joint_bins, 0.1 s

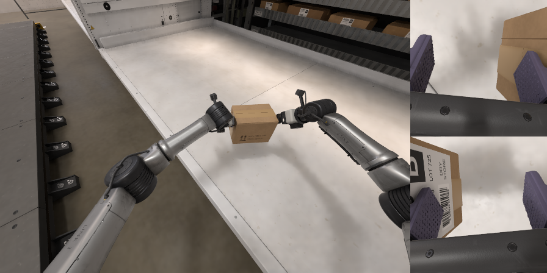R joints 76 45 -72 67 -99 57 11, 727 -358 262, 54 24 -81, 19 -97 -16, 91. L joints 74 -1 -68 58 -140 73 58, 712 -71 257, 57 -13 -81, -2 -99 14, 91. Torso joints 172. Base. Head 0 50. Camera 236 0 740, 64 0 -77, 0 -100 0

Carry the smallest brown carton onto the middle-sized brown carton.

129 129 127 128 129 128 128 255 128 128 128 128 128 128 128 255 134 128 128 128 128 128
